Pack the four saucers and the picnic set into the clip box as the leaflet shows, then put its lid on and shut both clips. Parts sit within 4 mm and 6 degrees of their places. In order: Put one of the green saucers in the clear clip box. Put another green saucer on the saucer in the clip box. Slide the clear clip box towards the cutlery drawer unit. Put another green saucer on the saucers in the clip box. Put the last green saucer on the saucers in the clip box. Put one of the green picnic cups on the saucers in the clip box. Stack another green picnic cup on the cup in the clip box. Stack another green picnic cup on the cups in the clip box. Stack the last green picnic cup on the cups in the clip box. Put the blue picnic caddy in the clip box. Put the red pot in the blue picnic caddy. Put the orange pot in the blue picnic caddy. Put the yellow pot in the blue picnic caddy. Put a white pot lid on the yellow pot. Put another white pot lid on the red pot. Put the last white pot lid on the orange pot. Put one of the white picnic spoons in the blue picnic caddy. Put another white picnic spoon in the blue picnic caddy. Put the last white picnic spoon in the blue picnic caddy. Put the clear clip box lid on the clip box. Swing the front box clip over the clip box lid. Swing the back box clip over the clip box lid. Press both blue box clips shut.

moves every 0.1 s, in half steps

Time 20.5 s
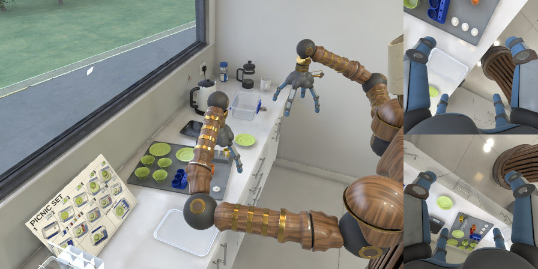C536 R616685576500600500443500418195t500390679i609500679m500609679r391500679e709661576 L514706492500600500557500582195t500610679i610500679m500390679r390500679e499678398

R500498497 L500498497
R500494497 L500496497
R502486496e494490502 L502488496e500490503
R502476496e496478501 L502476496e501478502
R502466496e494468502 L502464496e500466503
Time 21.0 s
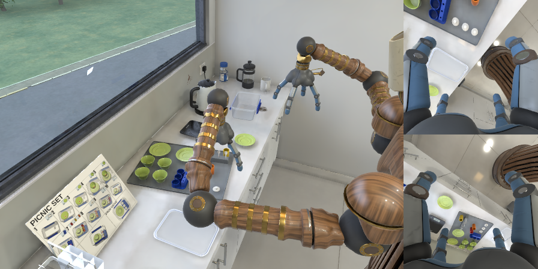C536 R616681576500600500443500418195t500390679i609500679m500609679r391500679e710658576 L514702492500600500557500582195t500610679i610500679m500390679r390500679e499676398

R500456494e491462502 L502458496e501462504
R500446497e491456502 L500450497e501458507
R500454497e491460502 L500454497e502460506
R502460496e494462502 L500458497e501460504
R499456496e494458502 L500456497e500456503
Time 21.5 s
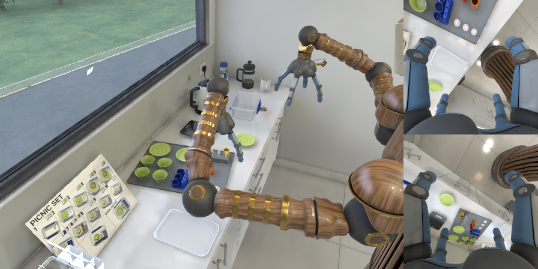C536 R616669576500600500443500418195t500390679i609500679m500609679r391500679e709647576 L514690492500600500557500582195t500610679i610500679m500390679r390500679e499665399

R500458497e494462502 L502460496e500462503
R502464496e494468502 L500464494e500468503
R502468496e494470502 L500468497e501470504
R500462494e494466502 L500464497e501464504
R500460497e494462502 L502462496e501462504
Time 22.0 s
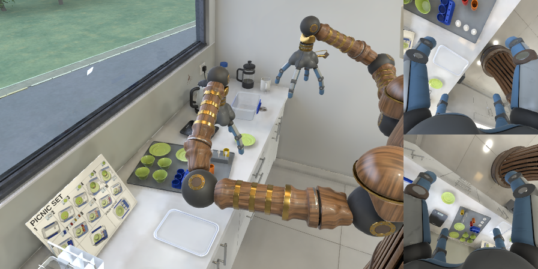C536 R616660576500600500443500418195t500390679i609500679m500609679r391500679e709637576 L514682492500600500557500582195t500610679i610500679m500390679r390500679e499655398

R502454496e494458502 L502454496e501458504
R502454496e494458502 L502454496e501456504
R500452494e494456502 L502454496e501454504
R499454496e494456502 L500454497e500456503
R500456497e494460502 L500458497e501460504
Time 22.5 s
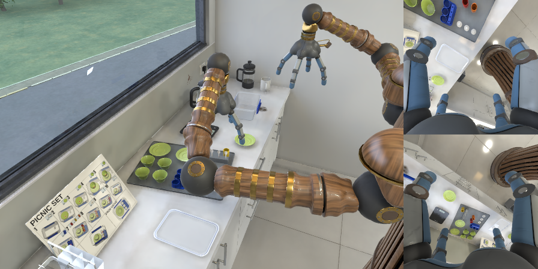C536 R616647576500600500443500418195t500390679i609500679m500609679r391500679e709624576 L514668492500600500557500582195t500610679i610500679m500390679r390500679e499642398

R502458496e494462502 L502458496e501460504
R502456496e494460502 L502456496e500458503
R502460496e494462502 L502460496e500462503
R502464496e494466502 L499464496e500466503
R499470496e494472502 L499470496e501470502
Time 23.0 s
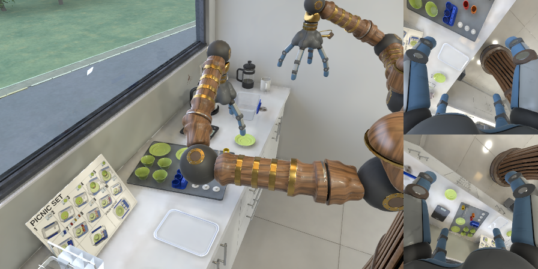C536 R616637576500600500443500418195t500390679i609500679m500609679r391500679e709614576 L514658492500600500557500582195t500610679i610500679m500390679r390500679e499632398

R499480496e494480502 L500482497e501478502
hold
hold
L502498496
hold
R502496496
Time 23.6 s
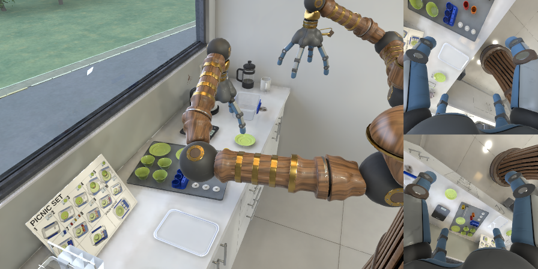C536 R616636576500600500443500418195t500390679i609500679m500609679r391500679e709611576 L514657492500600499557500582195t500610679i610500679m500390679r390500679e499629398

L499500493t500496500i496500500m500504500r504500500
L491512481500504500500t500490500i490500500m500510500r510500500e494492478
L482526468500508500500t500488500i488500500m500512500r512500500e487474452
L471542451500512500500t500490500i489500500m500511500r511500500e483458427
L460554439502514499500t500493500i489500500m500511500r511500500e485450410
